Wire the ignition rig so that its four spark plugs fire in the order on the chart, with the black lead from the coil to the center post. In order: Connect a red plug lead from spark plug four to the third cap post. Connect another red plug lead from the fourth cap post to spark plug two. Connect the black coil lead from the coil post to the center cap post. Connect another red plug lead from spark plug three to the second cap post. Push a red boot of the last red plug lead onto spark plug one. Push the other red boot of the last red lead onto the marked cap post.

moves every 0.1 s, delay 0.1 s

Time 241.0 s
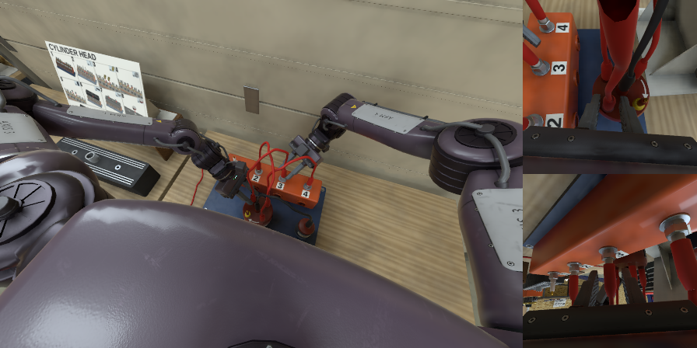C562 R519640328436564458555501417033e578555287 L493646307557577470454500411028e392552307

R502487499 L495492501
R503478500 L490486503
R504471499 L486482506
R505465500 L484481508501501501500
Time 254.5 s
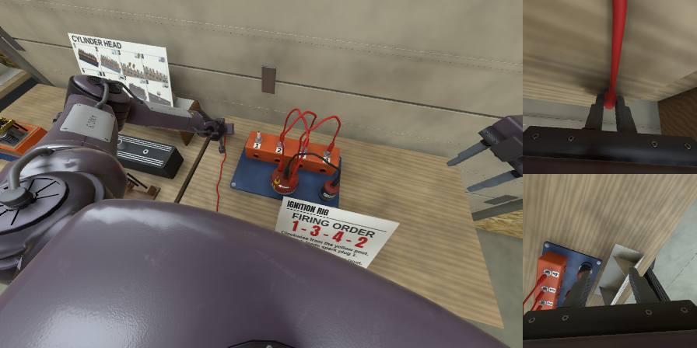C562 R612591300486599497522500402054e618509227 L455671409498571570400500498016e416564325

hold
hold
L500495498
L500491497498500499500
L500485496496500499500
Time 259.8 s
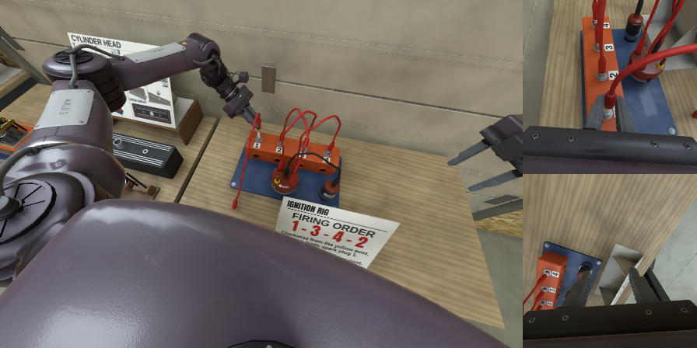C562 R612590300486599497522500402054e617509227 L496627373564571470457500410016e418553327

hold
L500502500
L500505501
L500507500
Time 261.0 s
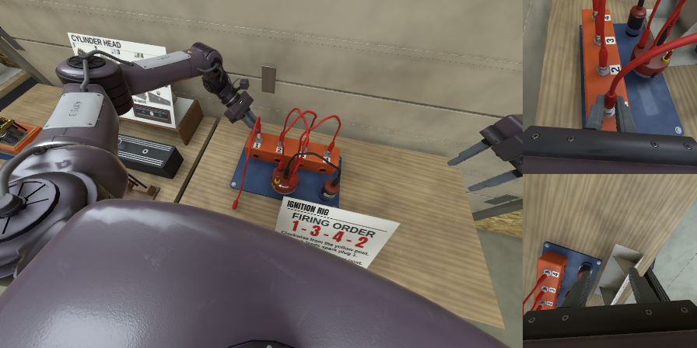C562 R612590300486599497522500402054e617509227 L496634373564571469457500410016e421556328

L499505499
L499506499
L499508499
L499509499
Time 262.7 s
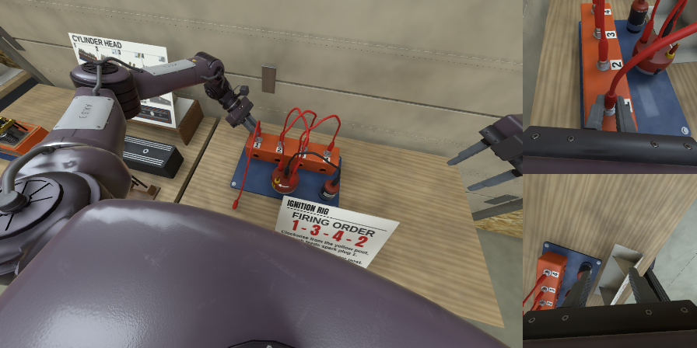C562 R612590300486599497522500402054e617509228 L496639374565570469457500410016e424559329

L499498499
L499497499
L499496499
hold
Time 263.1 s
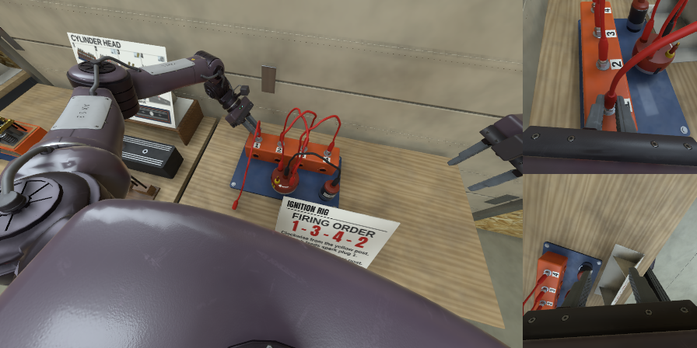C562 R612590300486599497522500402054e617509227 L496639373564571469457500410016e423559328

hold
L499498499
L499500499500500499522
hold
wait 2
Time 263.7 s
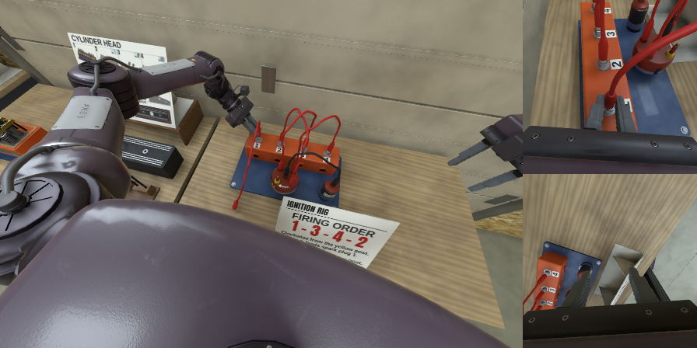C562 R612590300486599497522500402054e617509227 L496639374564570469457500410016e423559329

hold
hold
hold
hold
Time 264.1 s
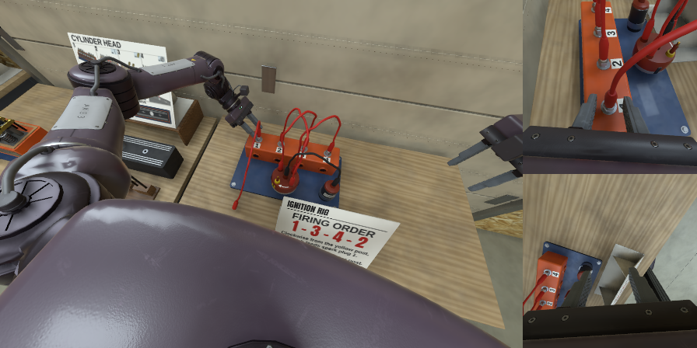C562 R612590300486599497522500402054e617509227 L496639374564570469457500410038e423559328

hold
L496496499
L492492501
L487486503500499501500
L482481502
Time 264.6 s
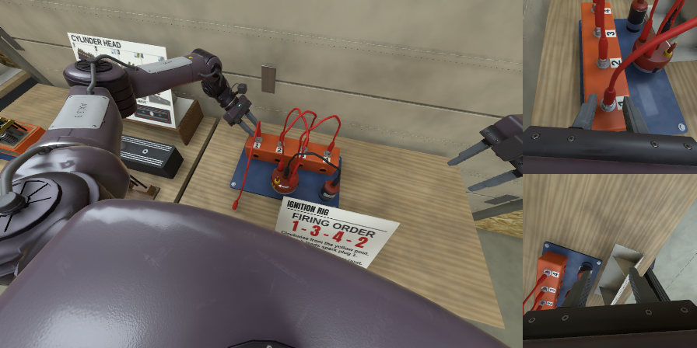C562 R612590300486599497522500402054e617509227 L494637374564571469457500410038e422558328

L479482496499497502500
L478486490498494504505
L478491483498491507500
L479495477497489508503
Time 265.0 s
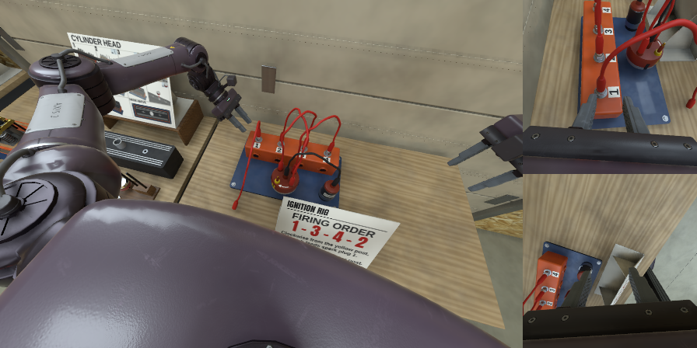C562 R612590299486599497522500402054e617509227 L485630372562573473464496407038e413554325

L479497474496489508500
L480498473496489508500
L483501472497489508500
L486503471497490507503
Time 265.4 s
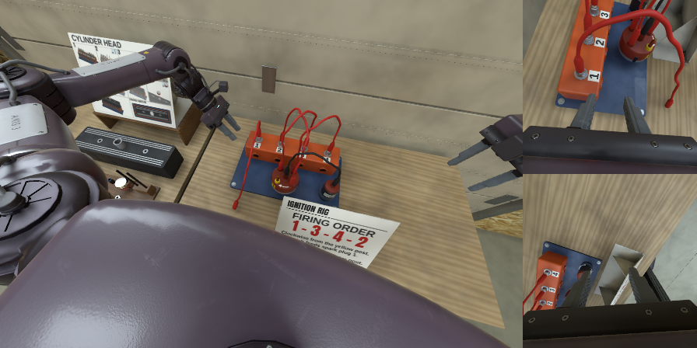C562 R612590300486599497522500402054e618509227 L476629361557580479482488402041e399553315

L489506469497492507500
L492508468498492506500
L494510468498492505500
L495511467497493506500
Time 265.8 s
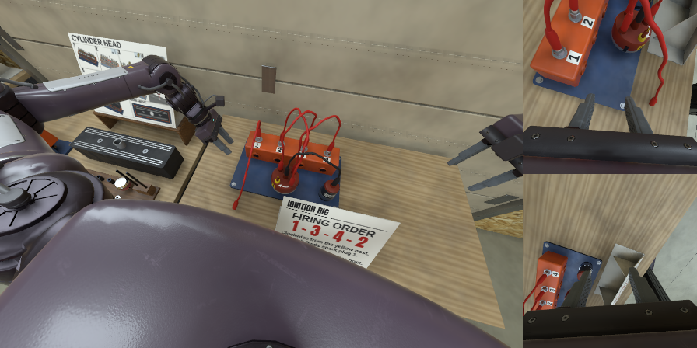C562 R612590300486599497522500402054e618509227 L471633348551585484497483401044e390552305

L495511467497493506500
L495511467498493505500
L496511467498493505500
L496512468498493505505
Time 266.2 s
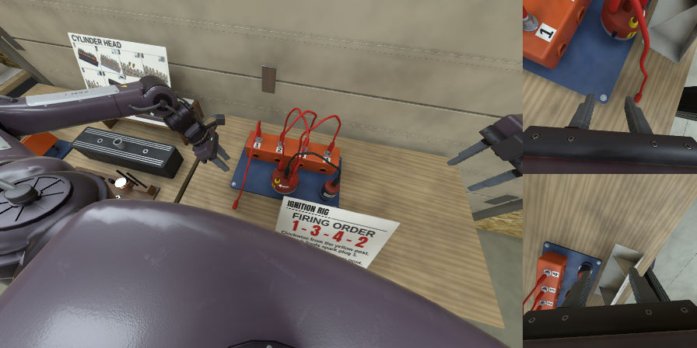C562 R612590300486599497522500402054e618509228 L469638334545588486510479403044e385551298

L497515469498494505500
L499518470498495504500
L501520473499496503500
L503522475499497502505
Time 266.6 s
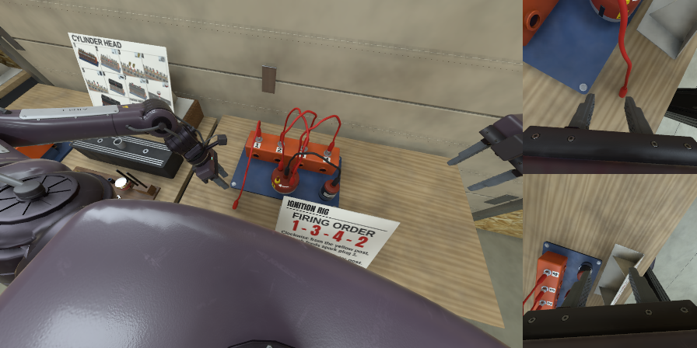C562 R612590300486599497522500402054e618509228 L469645321540591487520478405044e383550294

L503522476499497502505
L502520478500497502505
L502515484500498501497
L501509489
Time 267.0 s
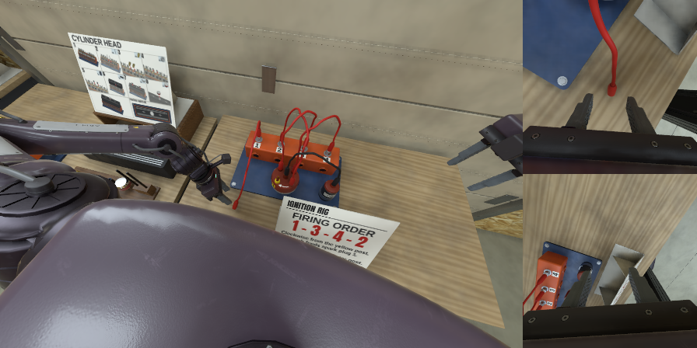C562 R612590300486599497522500402054e618509228 L470655311538592488525477406049e383552295

L500503495
L499501498500500500507
hold
L500499499
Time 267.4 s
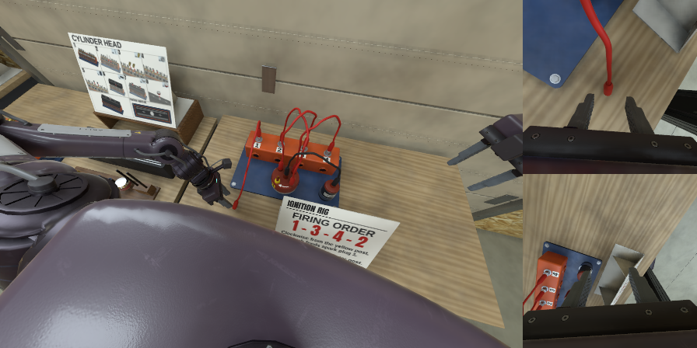C562 R612590300486599497522500402054e618509228 L470657310538592488526477406045e384553296

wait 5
L500500500
hold
hold
hold
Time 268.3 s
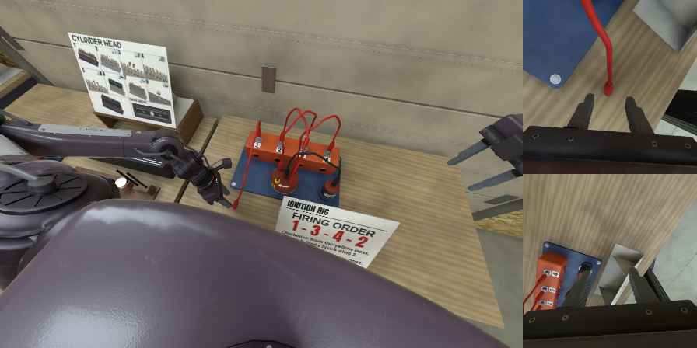C562 R612590300486599497522500402054e618509228 L470656310538592488526477406046e384553296

L501501499
L502503499500500500503
L503507498
L504509498e506503509
L504510498
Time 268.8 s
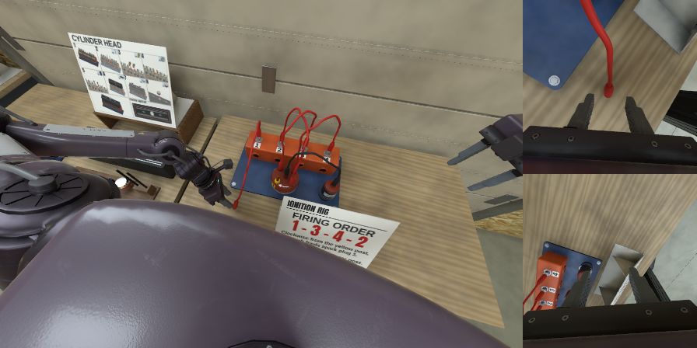C562 R612590300486599497522500402054e618509228 L471658310538592488526477406046e385554297

L504511499501500500496
L504511498
L505510499500500500492
L504510498500500500500
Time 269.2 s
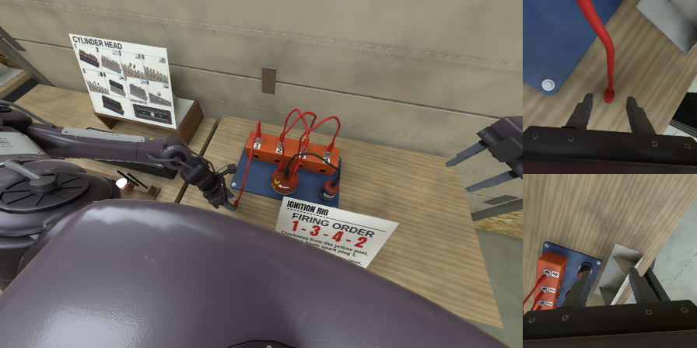C562 R612591300486599497522500402054e618510228 L473664309538592489526478406048e387558300

L504509498
L503507499
L502504499
hold
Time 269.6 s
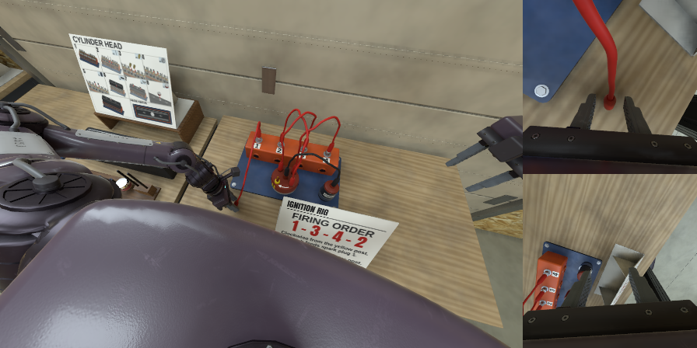C562 R612591300486599497522500402054e618510228 L475668309538592488526477406041e389560303

L499500499
hold
hold
L500499499500500500460
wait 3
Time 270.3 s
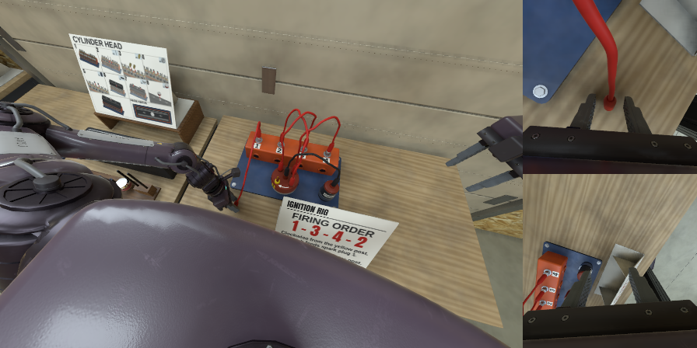C562 R612591300486599497522500402054e618510228 L475669309538592488526477406041e389561303

hold
hold
hold
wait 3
L500496500
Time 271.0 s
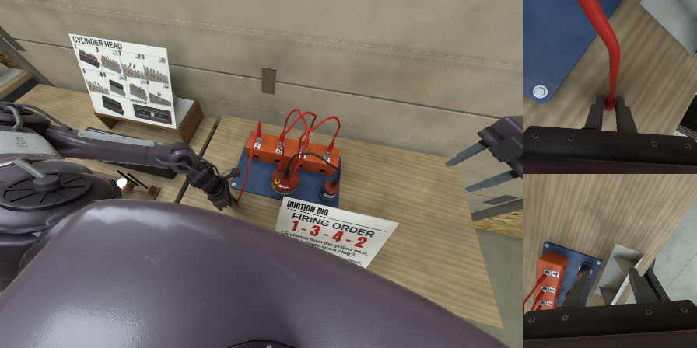C562 R612591300486599497522500402054e618510228 L475669309538592488526477406016e389561303

L501492501501500499500
L502486502502500498500
L503481502502499498500
L506478503503499498500
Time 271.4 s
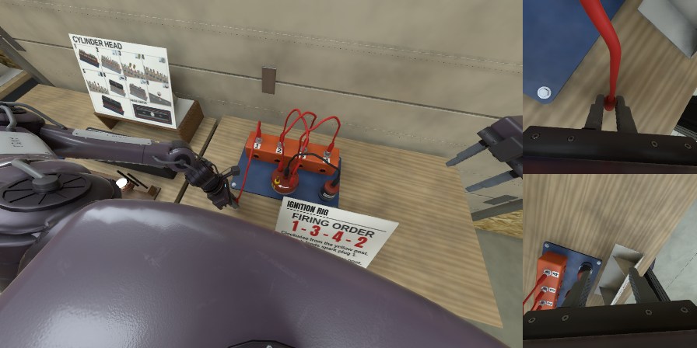C562 R612591300486599497522500402054e618510228 L476665310539591490525478406016e388559301

L509478505504499497500
L512479505504499496500
L514479506504499495500
L515480506505499495500
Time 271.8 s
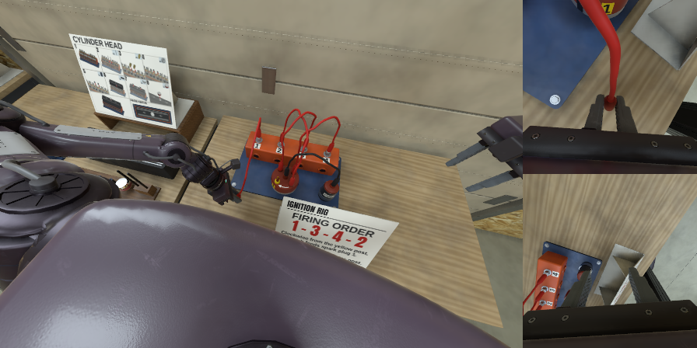C562 R612591300486599497522500402054e618510228 L479656312543590495526482405016e386556299

L516480506505499494500
L516480505505499494500
L516480505506498495500
L516481505506498495500
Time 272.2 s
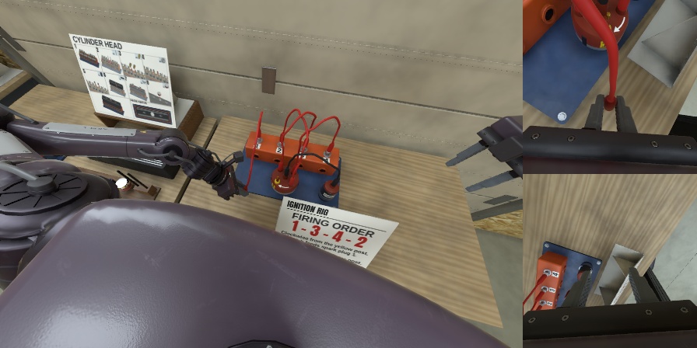C562 R612591300486599497522500402054e618510228 L486647315551586502526487404016e385554298

L517481506505499495500
L517483507504499495500
L518484507504499495500
L519485507505499496500
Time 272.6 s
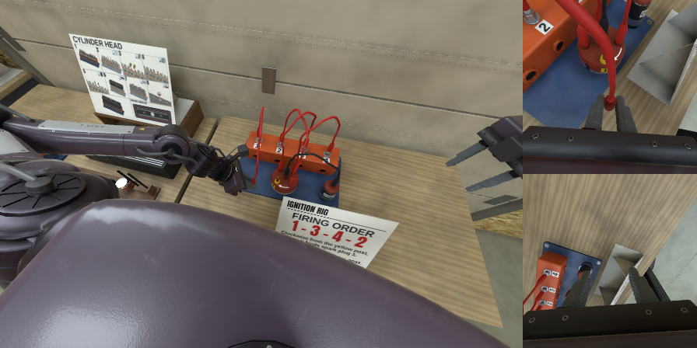C562 R612591300486599497522500402054e618510228 L494639318556582510528493404016e385554299

L519486507504499496500
L520487507504499496500e510503514
L520488508504499497500
L519491507503499497500
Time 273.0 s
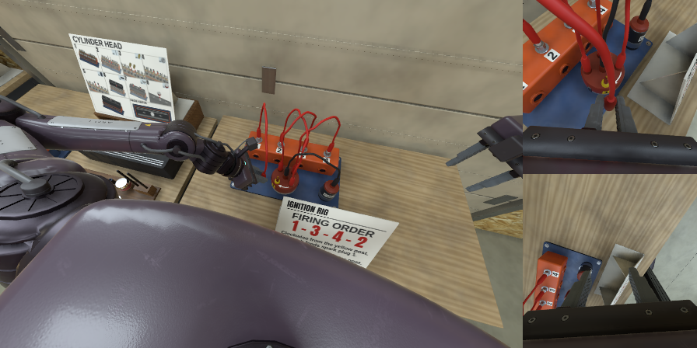C562 R612591300486599497522500402054e618509228 L503633322561577516529497404016e388555303

L518496506502499497500
L517502506502499498500
L516506505
L511507503
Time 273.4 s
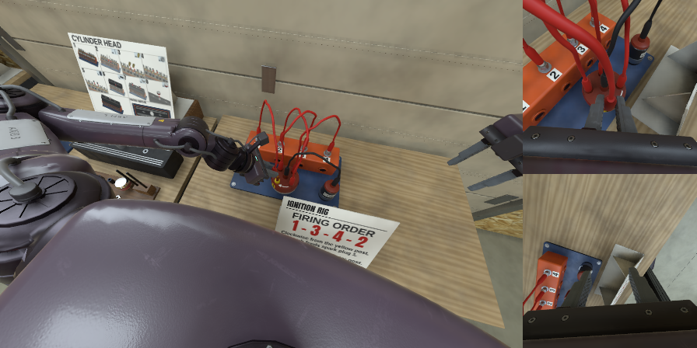C562 R612590300486599497522500402054e617509228 L511631325564574520530499405016e393558309

L506505501
L502502500
hold
hold
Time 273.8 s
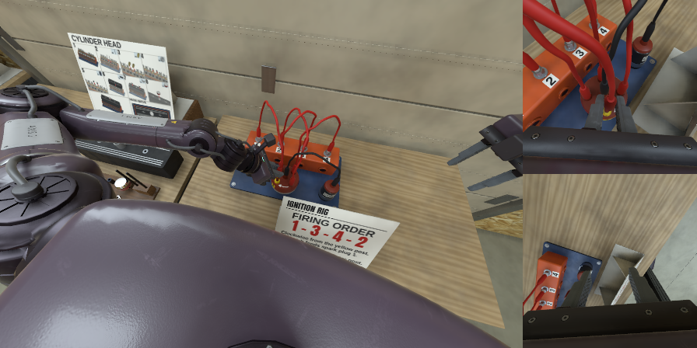C562 R612590300486599497522500402054e617509228 L515633326564574520530500405016e397560312

hold
hold
L499502501
L499505501
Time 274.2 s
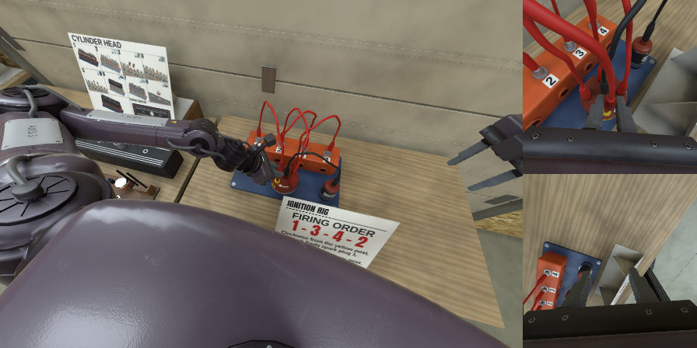C562 R612590300486599497522500402054e617509228 L515633326564574520530500405016e397560312

L499506500
L498505500
L498505500
L499505499
